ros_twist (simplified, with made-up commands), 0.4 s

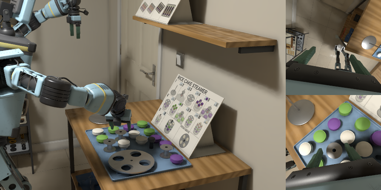R 465 -388 69, 32 44 -84, 80 -60 0, 71. L 481 309 404, 0 0 -100, 0 -100 0, 110. Base. Camera -163 -1718 725, 46 83 -32, 88 -48 2

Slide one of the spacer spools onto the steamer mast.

right_twist: {linear: {x: 0.000, y: -0.001, z: -0.047}, angular: {x: 0.00, y: 0.00, z: 0.00}}
right_gripper: {position: 0.071}
left_twist: {linear: {x: 0.000, y: 0.000, z: 0.000}, angular: {x: 0.00, y: 0.00, z: 0.00}}
left_gripper: {position: 0.110}
cmd_vel: {linear: {x: 0.000, y: 0.000}, angular: {z: 0.000}}
